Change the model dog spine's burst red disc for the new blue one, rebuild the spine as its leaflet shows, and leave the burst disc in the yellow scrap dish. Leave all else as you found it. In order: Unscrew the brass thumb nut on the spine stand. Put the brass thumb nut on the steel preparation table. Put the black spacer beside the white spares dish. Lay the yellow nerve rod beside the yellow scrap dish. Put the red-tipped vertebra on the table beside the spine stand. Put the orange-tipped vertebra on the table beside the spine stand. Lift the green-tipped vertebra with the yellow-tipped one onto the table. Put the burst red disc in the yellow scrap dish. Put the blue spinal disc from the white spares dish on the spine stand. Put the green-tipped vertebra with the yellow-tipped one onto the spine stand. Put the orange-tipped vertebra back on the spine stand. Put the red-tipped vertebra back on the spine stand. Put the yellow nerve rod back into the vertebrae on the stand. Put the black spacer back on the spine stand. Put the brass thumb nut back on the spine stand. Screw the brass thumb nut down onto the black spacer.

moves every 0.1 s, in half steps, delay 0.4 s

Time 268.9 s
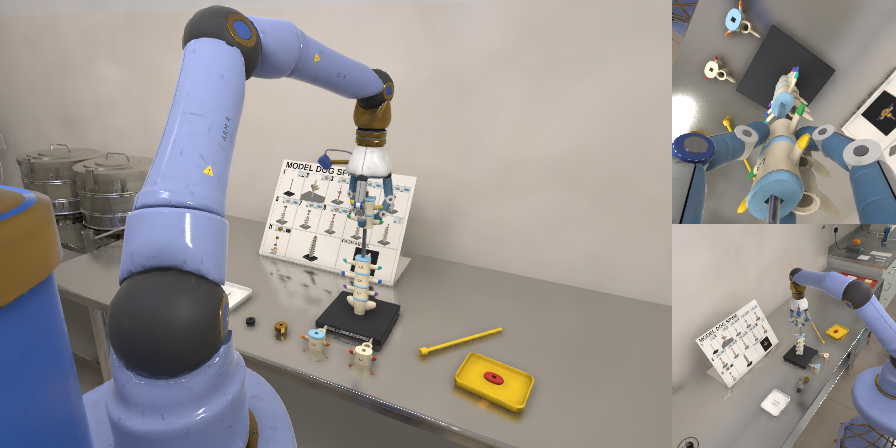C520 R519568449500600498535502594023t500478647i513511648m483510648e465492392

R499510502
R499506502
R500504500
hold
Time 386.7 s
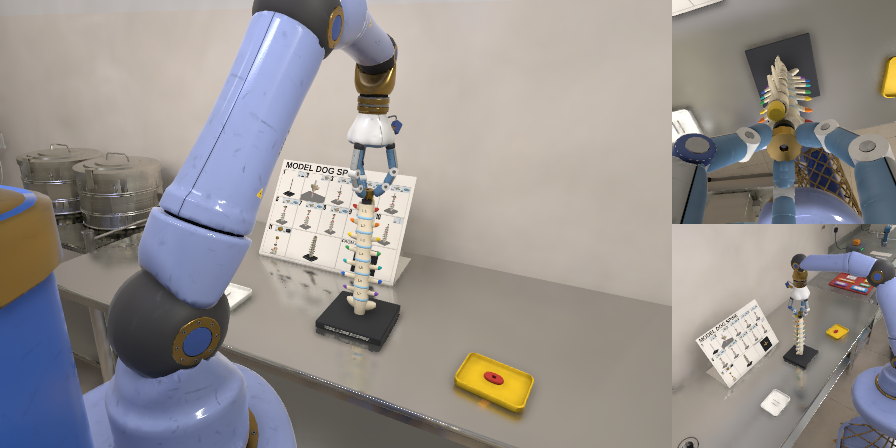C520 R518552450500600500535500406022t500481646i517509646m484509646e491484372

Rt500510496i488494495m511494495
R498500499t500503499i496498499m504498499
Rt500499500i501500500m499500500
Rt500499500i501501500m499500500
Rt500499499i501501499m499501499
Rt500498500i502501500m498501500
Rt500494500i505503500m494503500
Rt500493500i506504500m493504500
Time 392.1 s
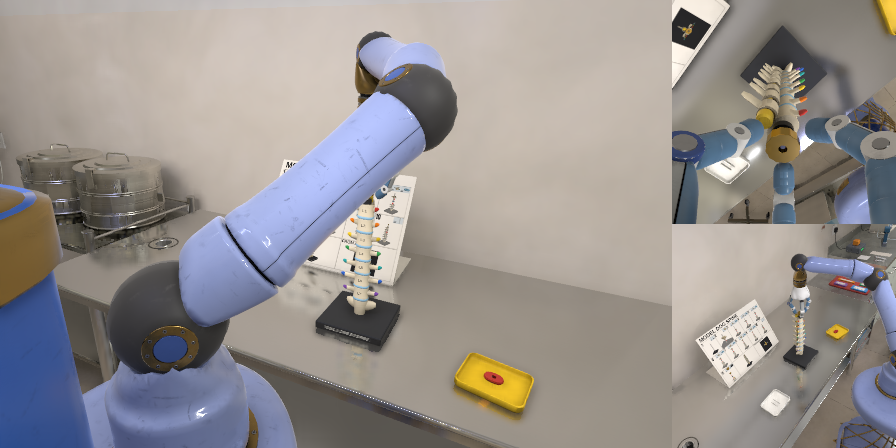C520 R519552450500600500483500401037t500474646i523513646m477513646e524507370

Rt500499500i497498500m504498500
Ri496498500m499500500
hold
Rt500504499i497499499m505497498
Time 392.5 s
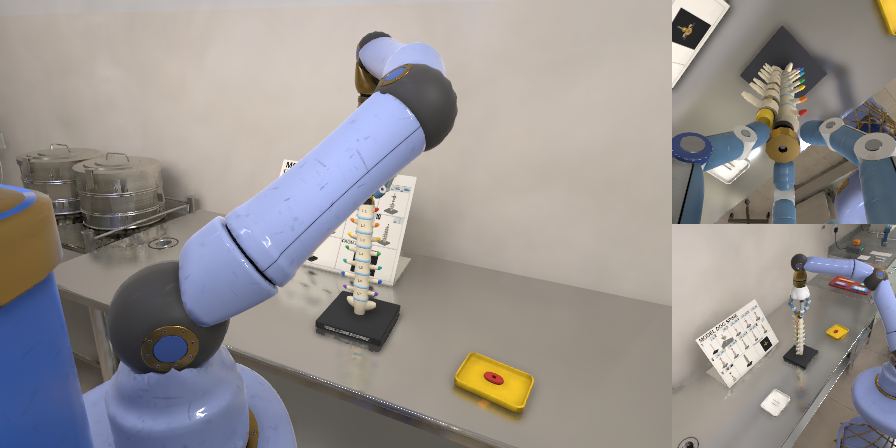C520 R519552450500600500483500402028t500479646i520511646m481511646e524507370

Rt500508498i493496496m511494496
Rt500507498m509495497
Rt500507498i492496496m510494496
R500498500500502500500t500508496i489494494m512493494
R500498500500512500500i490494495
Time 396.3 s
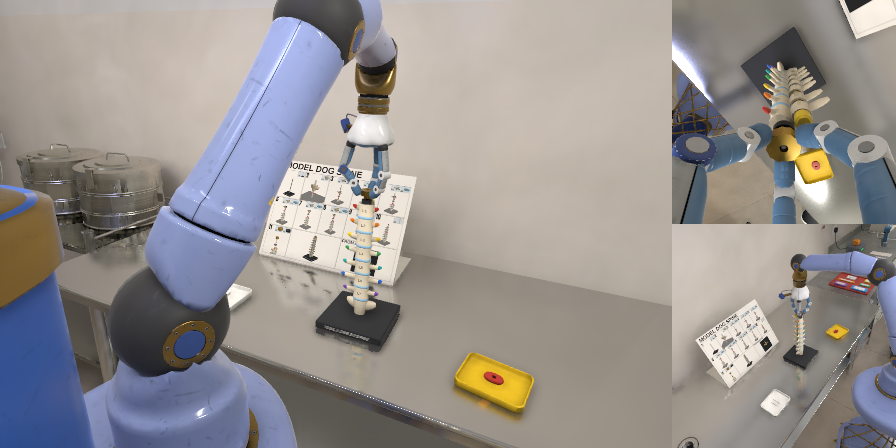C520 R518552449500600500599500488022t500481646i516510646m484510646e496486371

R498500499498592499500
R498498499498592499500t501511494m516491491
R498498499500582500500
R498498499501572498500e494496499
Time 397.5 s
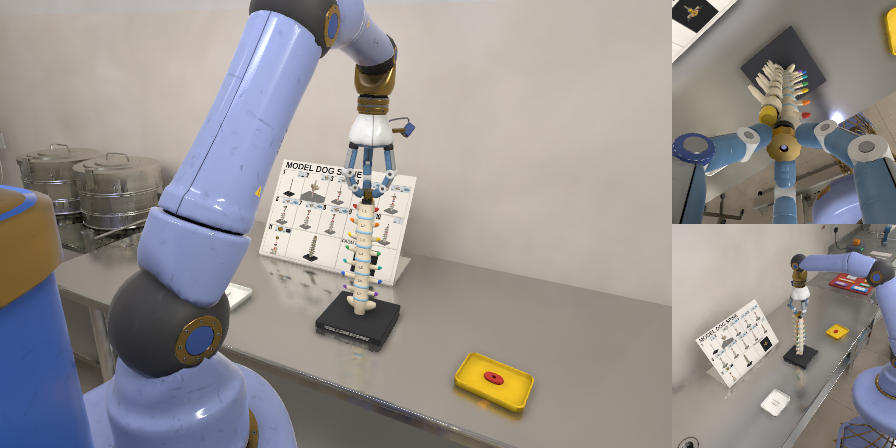C520 R519553450500600500499500400022t500481646i516510646m484510646e490484373

Rt500499500i501500500m499500500
Rt500499500i501500500m499501500
Rt500498500i501501500m499501500
Rt500498500i501501500m498501500
Rt500494500i505503500m495503500
Rt500494500i506504500m494503500
Rt500495500i505503500m495502500
Rm496501500
R501500498500498500500m498500500
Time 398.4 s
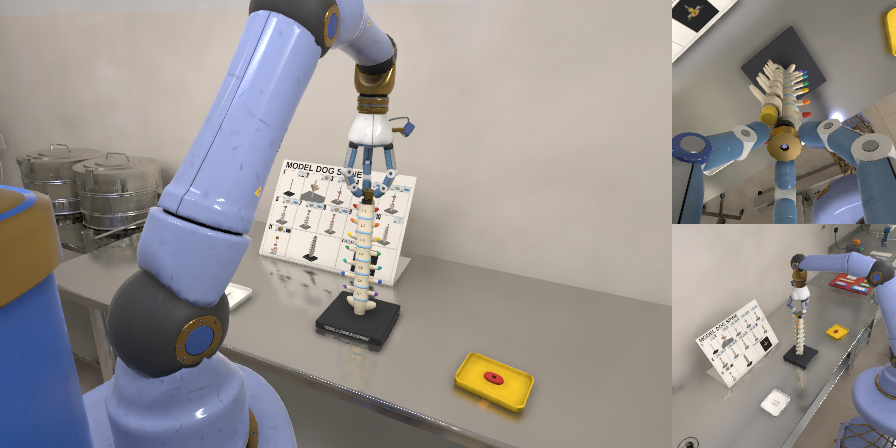C520 R519552450500600500500500400029t500478646i519511647m482512647e490484373

R500500500500484500500
R500498500500466500500
R500498500500440500500
R502500501500418500500
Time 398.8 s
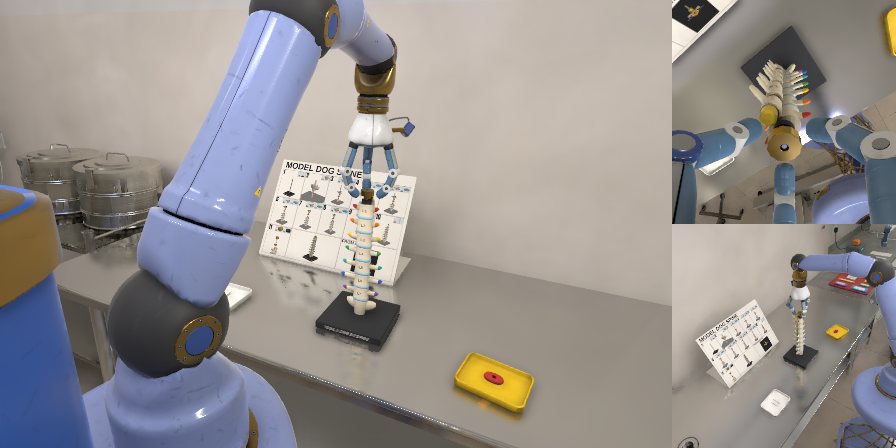C520 R519552450500600500500500400041t500472646i525514647m476515647e490484373

R502500501500404500500
R500500500500394500500e518504493
R501498498500390500500
R501498498500392500500
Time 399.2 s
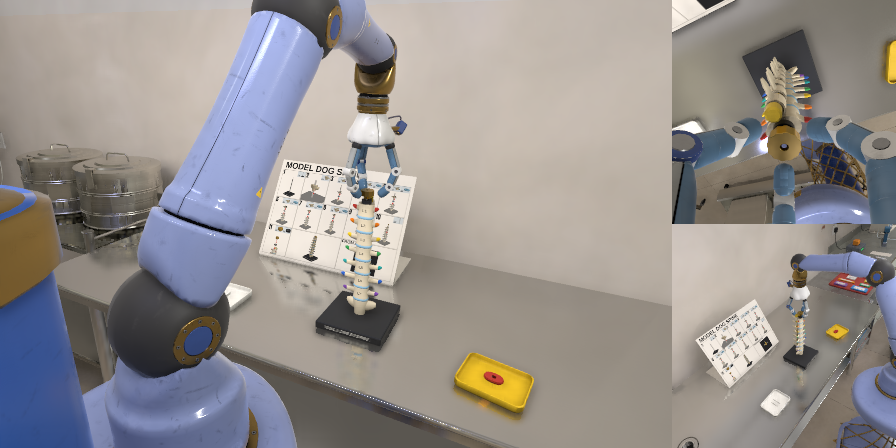C520 R518552450500600500532500405041t500472646i525514647m475514647e491484373

R500500500500392500500
R500500500500390500500e520508494
R500500500500392500500
R500500500500390500500
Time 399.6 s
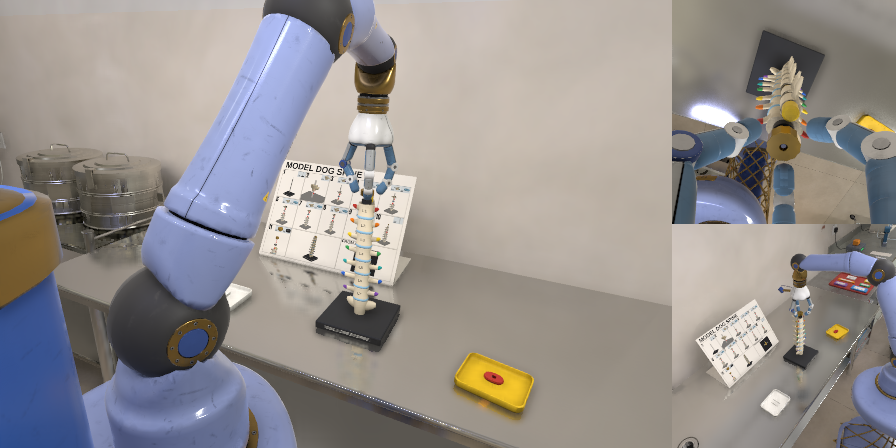C520 R518552449501600500588499453041t500472646i525514647m475514647e494485372

R500500500499390502500
R500500500499392502500e526510496
R500500500500392500500
R500500500500392500500
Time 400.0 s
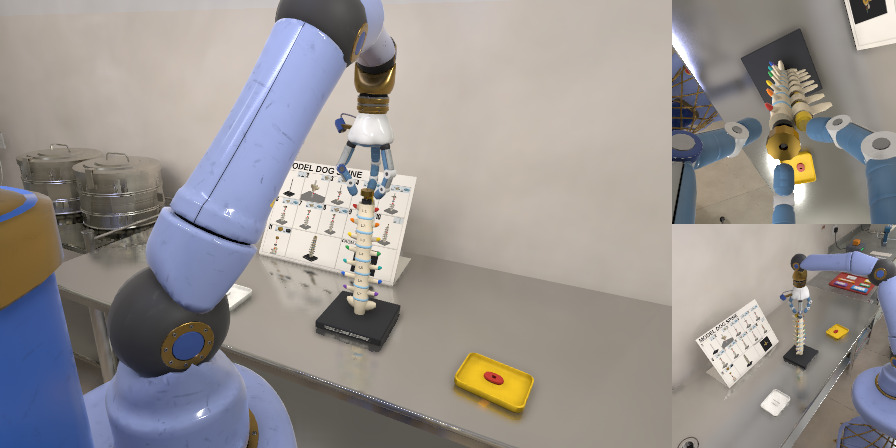C520 R518552449501600501595499530041t500472646i525514647m475514647e498486370

R500500500500390500500e524514495
R501500498500392500500
R501500498500390500500
R498500499500390500500e528516497
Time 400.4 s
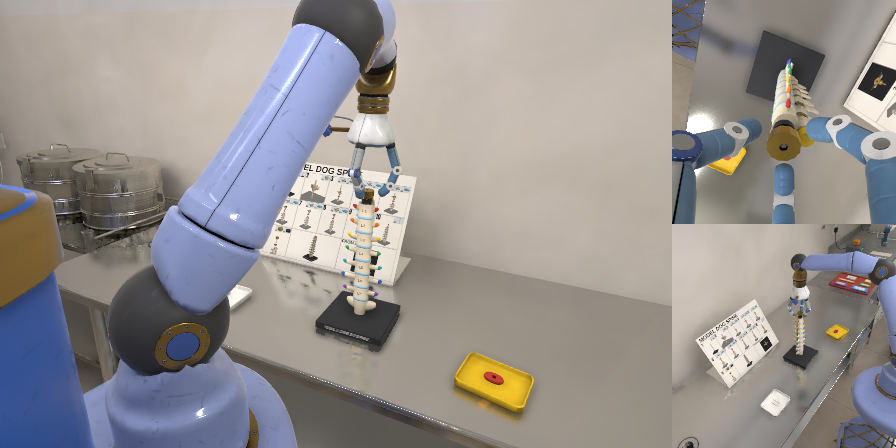C520 R519552448500600501537500593041t500472646i525514647m475514647e503488369

R499500502500390500500
R502500501500390500500
R500500500500392500500
R500500500500390500500e529522499
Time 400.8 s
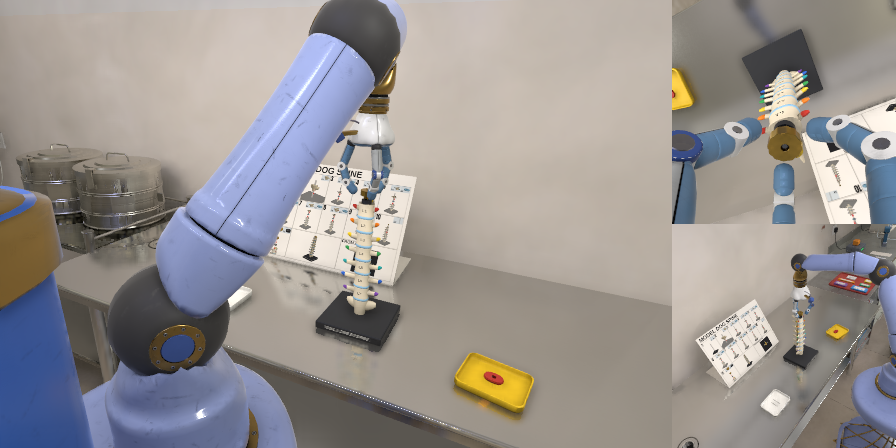C520 R519552448500600501469499595041t500472646i525514647m475514647e507490368

R501500498500392500500
R500500500500390500500
R498500499501390498500e523524501
R500500500501390498500
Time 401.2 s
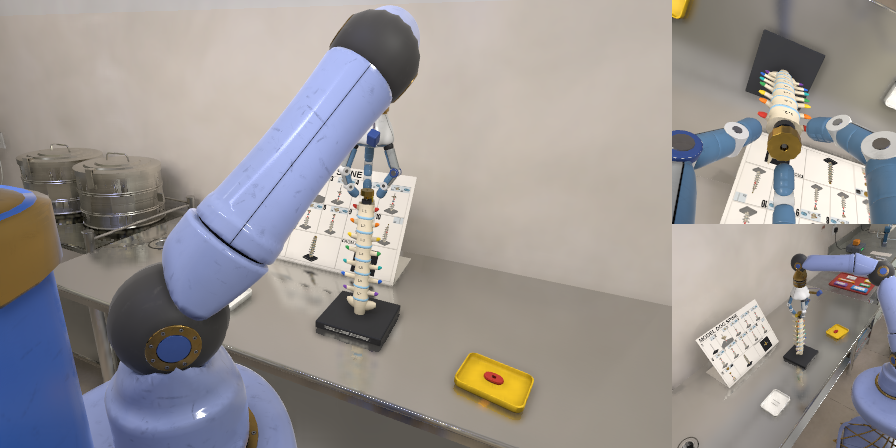C520 R520552449499600500411499545041t500472646i525514647m475514647e512494368

R500500500500392500500
R500500500498392499500
R500500500500396500500e522526505
R500500500500406500500
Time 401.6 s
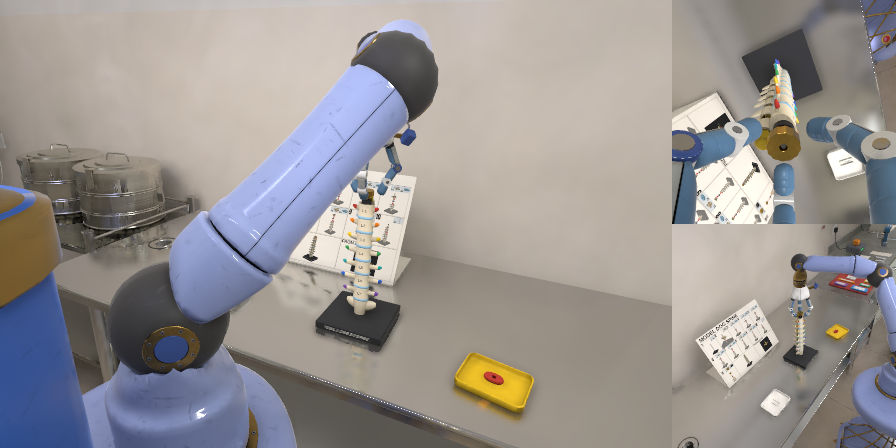C520 R520552449500600500405500468041t500472646i525514647m475514647e517499368

R503500499500428500500
R500500500500452500500
R500500500500476500500
R500500500500492500500
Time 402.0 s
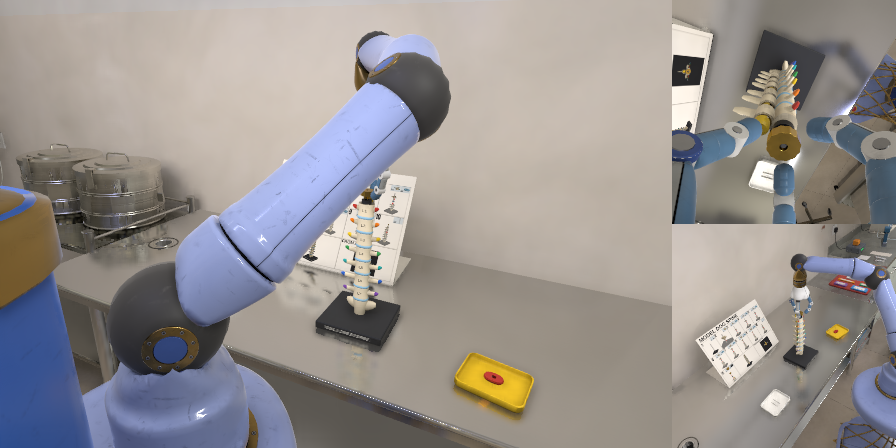C520 R519552450500600500454500411041t500472646i525514647m475514647e522504369

hold
hold
Rt500502500i498499500m502499500
Rt500504500i496497500m504497500
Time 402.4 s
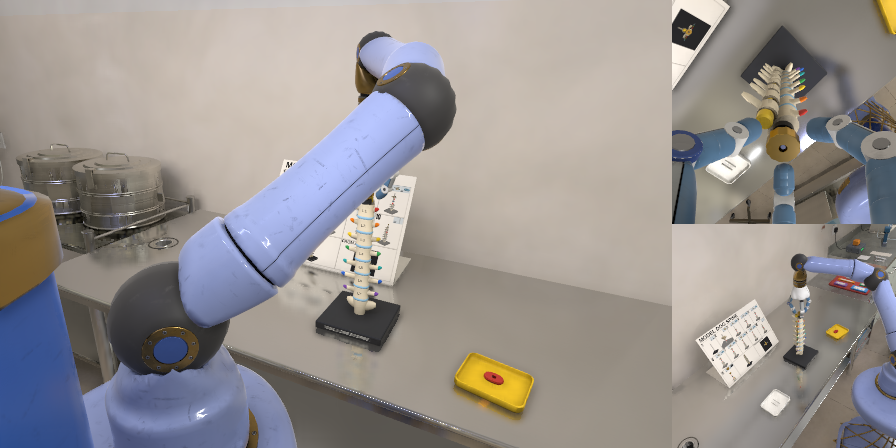C520 R519552450500600500482500402041t500472646i525514647m475514647e523506370

Rt500504500
Rt500504500i496497500m504498500
Rt500504500i495498500m505498500
Rt500504500i495498500m505498500
Rt500504500i495498500m505497500
Rt500502501i495497500m500500499
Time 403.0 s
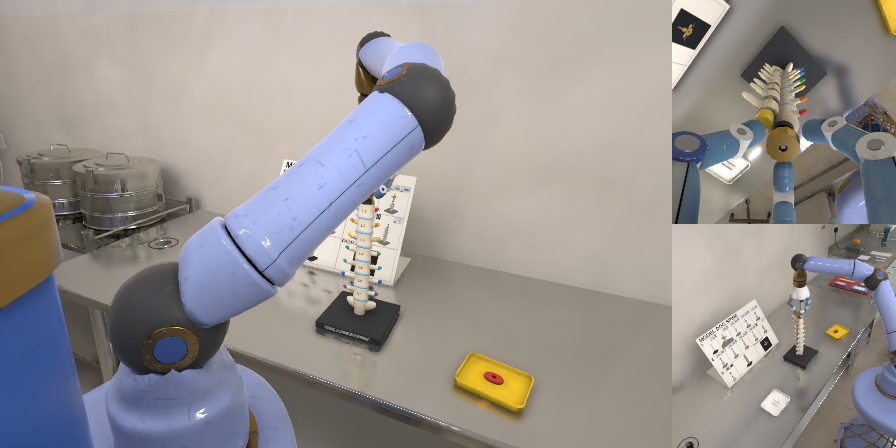C520 R519552450500600500482500402033t500475646i521512647m479512647e523506370

Rt500503499i496497498m505497498
Rt500508496i490494494m511493494
Rt500509495i489493493m514492493
Rt500508496m513493494
Rm512493494
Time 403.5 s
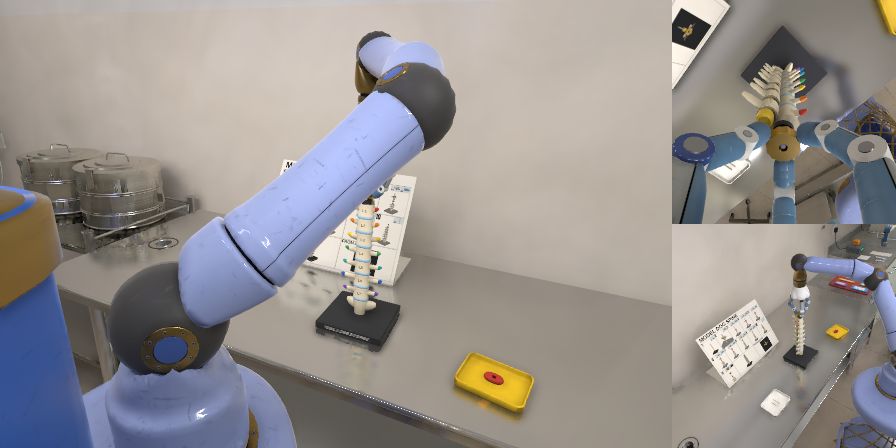C520 R519552450500600500482500402025t500479647i517510647m481511647e523506370

Ri490494495
hold
R500498500500502500500
R500498500500512500500
R500498500500526500500
R500498500500544500500
R500498500500562500500e492490499
R500498500500578500500
R500498500500586500500t500509496i487494493m512491493
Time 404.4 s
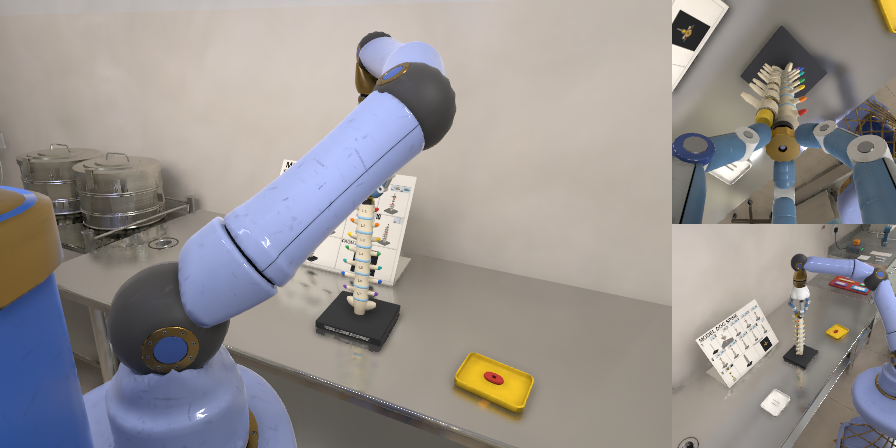C520 R519552450500600500479500402023t500480646i516509646m483510646e523506370

R500498500500592500500t500510496i485494493m513490493
R500498500500592500500t500511495i483493491m515489492e484480497
R500498500500594500500
R500498500500592500500
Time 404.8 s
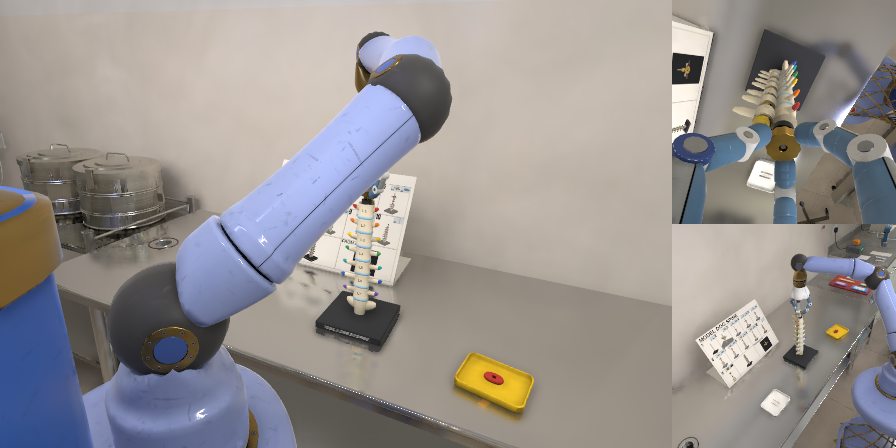C520 R519552450500600500441499419023t500480646i517509646m483511646e521504369

R500498500500592500500e480482500
R500498500500594500500
R500498500500594500500
R500498500500592500500
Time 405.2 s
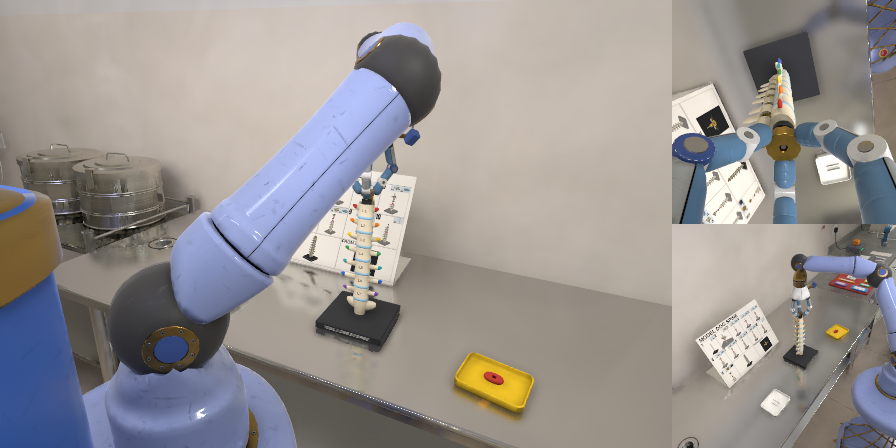C520 R520552449499600500404499473022t500481646i516509646m484510646e518499368

R502498501500592500500e483486504
R502498501500594500500
R502498501500594500500
R500498500500592500500
